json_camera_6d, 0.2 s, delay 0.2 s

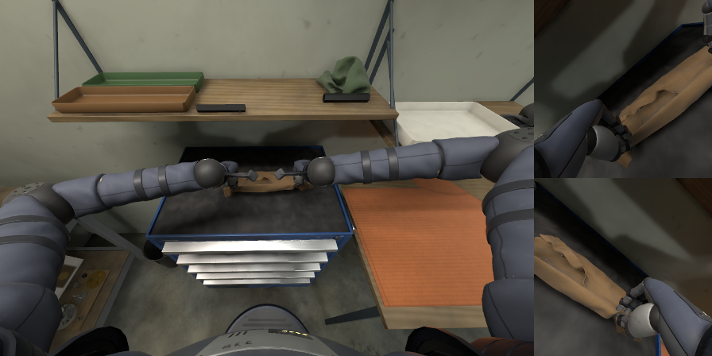R 113 18 652, -1 60 80, -6 -80 60, 0, tips 16 43 123, 21 57 125, 4 55 124, -12 52 122, -28 53 109. L -119 24 648, 0 60 80, -5 80 -60, 0, tips 14 -36 125, 21 -49 125, 3 -48 126, -13 -47 122, -28 -49 109. Base. Head 0 49. Camera 1528, 0 -66 -75
{"right": {"position": [0.113, 0.018, 0.652], "rotation": [-0.998, 0.044, -0.043, -0.061, -0.801, 0.596], "gripper": 0.000, "thumb": [0.016, 0.043, 0.123], "index": [0.021, 0.057, 0.125], "middle": [0.004, 0.055, 0.124], "ring": [-0.012, 0.052, 0.122], "little": [-0.028, 0.053, 0.109]}, "left": {"position": [-0.119, 0.024, 0.648], "rotation": [0.999, 0.037, -0.033, -0.050, 0.799, -0.599], "gripper": 0.000, "thumb": [0.014, -0.036, 0.125], "index": [0.021, -0.049, 0.125], "middle": [0.003, -0.048, 0.126], "ring": [-0.013, -0.047, 0.122], "little": [-0.028, -0.049, 0.109]}, "base": [0.000, 0.000, 0.000], "head": [0.001, 0.849]}

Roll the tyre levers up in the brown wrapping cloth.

{"right": {"position": [0.114, -0.015, 0.662], "rotation": [-0.998, 0.046, -0.041, -0.061, -0.815, 0.576], "gripper": 0.000, "thumb": [0.017, 0.057, 0.116], "index": [0.020, 0.047, 0.121], "middle": [0.004, 0.052, 0.123], "ring": [-0.012, 0.052, 0.122], "little": [-0.028, 0.054, 0.109]}, "left": {"position": [-0.119, -0.010, 0.656], "rotation": [0.999, 0.035, -0.031, -0.046, 0.813, -0.580], "gripper": 0.000, "thumb": [0.017, -0.061, 0.115], "index": [0.019, -0.035, 0.119], "middle": [0.004, -0.041, 0.122], "ring": [-0.013, -0.047, 0.122], "little": [-0.028, -0.049, 0.109]}, "base": [0.000, 0.000, 0.000], "head": [0.001, 0.848]}
